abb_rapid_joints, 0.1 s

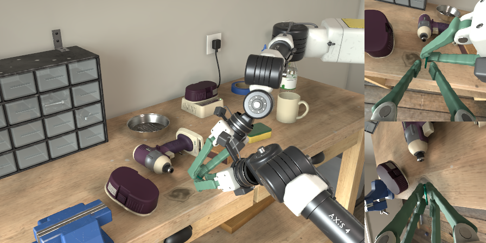R joints 125 1 -93 79 -68 -33 33, 736 50 52, 63 14 -77, -57 -59 -57, 5. L joints 81 30 -41 104 -57 -33 -105, 709 80 46, 59 -57 -57, -70 -72 0, 22. Torso joints 357. Camera 670 934 623, 10 -90 -43, -99 -11 -1
T_ROB_R: MoveAbsJ [125.2,1.5,-93.2,78.7,-68.4,-33.1,32.9], vmax, fine, tool0;
T_ROB_R: g_MoveTo 4.8;
T_ROB_L: MoveAbsJ [80.9,30.5,-40.9,103.6,-57.0,-32.7,-104.9], vmax, fine, tool0;
T_ROB_L: g_MoveTo 22.0;
Set_torso [357.4];

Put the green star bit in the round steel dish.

T_ROB_R: MoveAbsJ [125.9,1.4,-93.3,79.0,-69.1,-33.2,32.6], vmax, fine, tool0;
T_ROB_R: g_MoveTo 0.0;
T_ROB_L: MoveAbsJ [80.6,31.2,-40.6,104.6,-57.3,-32.5,-104.3], vmax, fine, tool0;
T_ROB_L: g_MoveTo 35.0;
